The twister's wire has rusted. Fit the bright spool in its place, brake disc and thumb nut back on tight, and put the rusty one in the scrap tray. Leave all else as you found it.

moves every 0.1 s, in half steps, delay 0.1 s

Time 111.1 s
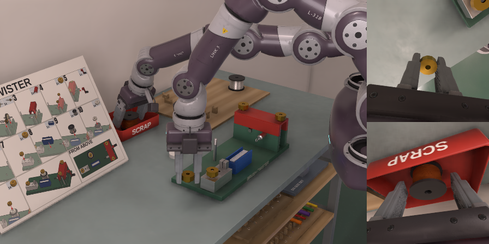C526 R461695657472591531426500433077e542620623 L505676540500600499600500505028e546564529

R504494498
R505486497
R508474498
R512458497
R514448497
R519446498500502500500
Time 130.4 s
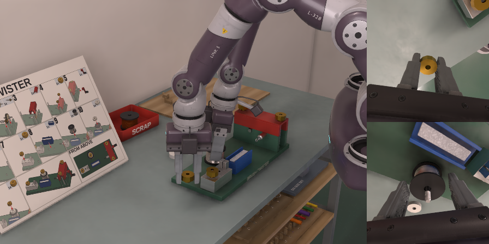C526 R522690600487599500504500400070e558569602 L505676540500600499600500505028e546564529

R503442501499502494500
R498446501
R483460511499500494500
R469478519500500491486
R458490523500500491500
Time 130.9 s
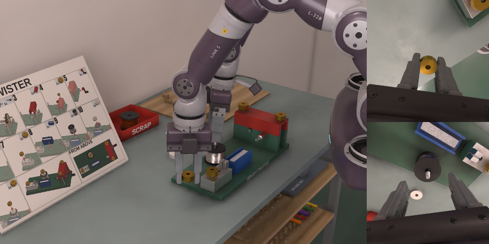C526 R521677601491600500503500400070e564561603 L505676540500600499600500505028e546564529

R454496525501500493500
R452500525501500493500
R453502527502500495500
R457514525501500497500
R459528522
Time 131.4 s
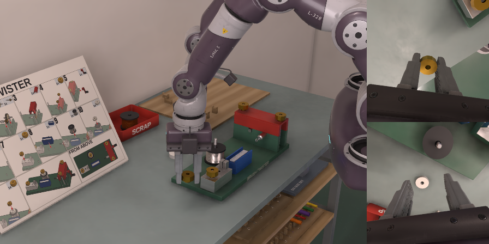C526 R508676608499600500503500400056e557568607 L505676540500600499600500505028e546564529

R463538520500500500500
R466542517
R475548512
R488550508
R496540502
